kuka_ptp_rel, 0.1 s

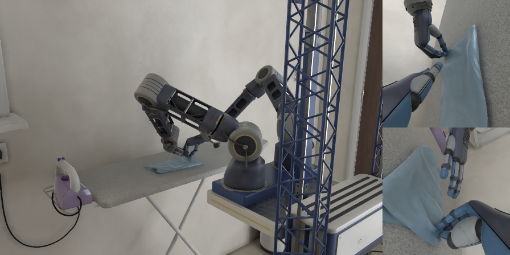R joints 37 62 43 107 -59 -12 -26, 760 -57 902, 35 8 -93, 46 86 25, 0, tips 13 35 103, 18 45 105, 3 46 105, -11 41 102. L joints 43 60 51 118 20 -18 -100, 719 87 902, 28 10 -96, -62 78 -10, 25, tips 47 -87 62, 22 -120 82, 4 -129 85, -15 -121 82. Torso joints 601. Camera -619 1012 1498, 76 -60 -25, -62 -79 0

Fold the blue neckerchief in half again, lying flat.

R: SET_index({index_x 0.2, index_y -0.9, index_z 0.1})
L: GRIP(24.5)
